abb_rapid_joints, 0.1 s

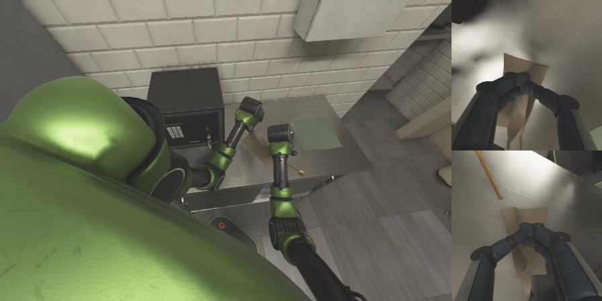R joints -38 24 93 -31 -90 -133, 551 72 988, 0 1 -100, -96 29 1, 0, tips 0 -8 143, 12 -2 144, -12 0 145. L joints 4 17 103 4 -80 169, 615 260 986, 0 6 -100, 99 -11 0, 0, tips 0 1 139, 12 -3 144, -12 -6 144. Torso joints 680. Camera 88 42 1670, 41 31 -86, 61 -80 0
T_ROB_R: MoveAbsJ [-37.7,23.6,93.0,-31.2,-90.5,-133.1], vmax, fine, tool0;
T_ROB_R: g_MoveTo 0.0;
T_ROB_R: Set_thumb [0.0,-8.5,142.5];
T_ROB_R: Set_index [11.5,-2.1,144.3];
T_ROB_R: Set_middle [-11.5,-0.2,144.9];
T_ROB_L: MoveAbsJ [4.1,17.0,102.6,4.3,-79.7,168.8], vmax, fine, tool0;
T_ROB_L: g_MoveTo 0.0;
T_ROB_L: Set_thumb [0.0,1.4,139.4];
T_ROB_L: Set_index [11.5,-3.4,143.7];
T_ROB_L: Set_middle [-11.5,-6.0,143.9];
Set_torso [680.3];

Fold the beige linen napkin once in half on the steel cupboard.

T_ROB_R: MoveAbsJ [-35.0,27.4,89.6,-30.3,-89.8,-135.2], vmax, fine, tool0;
T_ROB_R: g_MoveTo 0.1;
T_ROB_R: Set_thumb [0.0,16.1,127.6];
T_ROB_R: Set_index [11.5,-21.7,132.1];
T_ROB_R: Set_middle [-11.5,-21.0,132.3];
T_ROB_L: MoveAbsJ [2.7,21.8,98.2,3.5,-80.1,168.9], vmax, fine, tool0;
T_ROB_L: Set_thumb [0.0,-15.9,128.6];
T_ROB_L: Set_index [11.5,12.9,134.4];
T_ROB_L: Set_middle [-11.5,11.5,134.6];
